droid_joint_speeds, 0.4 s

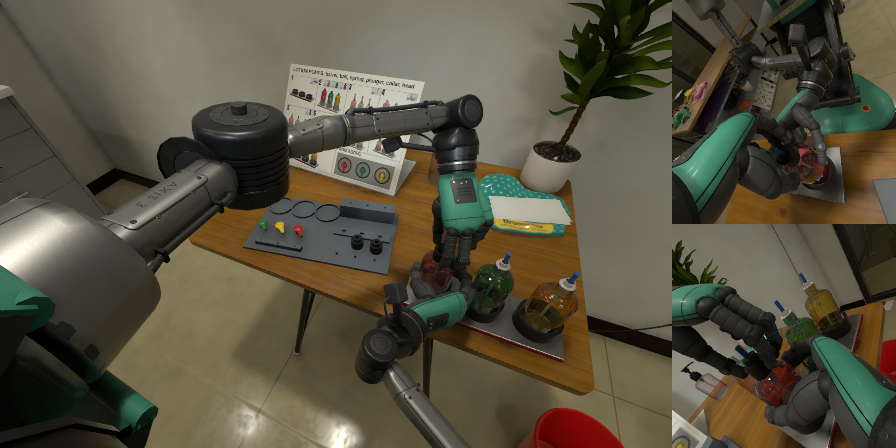R joints 23 3 -65 88 118 86 -12, 502 38 838, 93 27 -25, 28 -96 0, 54, tips 15 9 124, 23 77 125, 6 78 125, -10 44 55, -22 42 51. L joints 90 14 -94 52 123 -96 -111, 506 42 891, -1 -1 -100, 86 52 -1, 40, tips 15 -20 125, 23 -74 126, 6 -74 125, -10 -40 65, -21 -39 58. Torso joints 249. Base. Head 27 39. Camera 128 38 1304, 61 35 -71, 45 -89 -5

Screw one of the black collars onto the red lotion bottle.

[0.00, 0.01, 0.00, 0.02, 0.00, 0.00, -0.01, 0.59, 0.000, 0.000, 0.000, 0.000, 0.000, 0.000, 0.000, 0.000, 0.000, 0.000, 0.000, 0.000, 0.000, 0.000, 0.000, 0.05, 0.68, -0.08, 0.95, 0.03, 1.12, 1.43, 0.59, 0.000, 0.000, 0.000, 0.000, 0.000, 0.000, 0.000, 0.000, 0.000, 0.000, 0.000, 0.000, -0.001, 0.000, 0.003, -0.003, 0.000, 0.000, 0.000, 0.00, 0.00]
